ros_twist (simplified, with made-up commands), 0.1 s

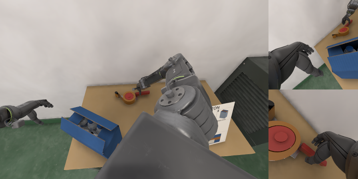R 395 -570 65, -6 6 -100, 72 -69 -9, 50, tips 13 8 104, 18 71 105, 3 71 105, -11 71 102, -23 73 92. L 557 -25 344, -4 -11 -99, -56 83 -7, 69, tips 13 1 105, 17 -81 106, 3 -81 105, -10 -81 102, -23 -81 89. Base. Head -55 50. Camera 98 -66 791, 37 -53 -77, -82 -57 0

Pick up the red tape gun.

right_twist: {linear: {x: -0.004, y: 0.000, z: -0.089}, angular: {x: 0.00, y: 0.00, z: 0.00}}
right_gripper: {position: 0.050}
right_thumb: {thumb_x: 0.000, thumb_y: 0.000, thumb_z: 0.000}
right_index: {index_x: 0.000, index_y: 0.000, index_z: 0.000}
right_middle: {middle_x: 0.000, middle_y: 0.000, middle_z: 0.000}
right_ring: {ring_x: 0.000, ring_y: 0.000, ring_z: 0.000}
right_little: {little_x: 0.000, little_y: 0.000, little_z: 0.000}
left_twist: {linear: {x: 0.000, y: 0.000, z: 0.000}, angular: {x: 0.00, y: 0.00, z: 0.00}}
left_gripper: {position: 0.070}
left_thumb: {thumb_x: 0.000, thumb_y: 0.000, thumb_z: 0.000}
left_index: {index_x: 0.000, index_y: 0.000, index_z: 0.000}
left_middle: {middle_x: 0.000, middle_y: 0.000, middle_z: 0.000}
left_ring: {ring_x: 0.000, ring_y: 0.000, ring_z: 0.000}
left_little: {little_x: 0.000, little_y: 0.000, little_z: 0.000}
cmd_vel: {linear: {x: 0.000, y: 0.000}, angular: {z: 0.00}}
head: {pan: 0.00, tilt: 0.00}
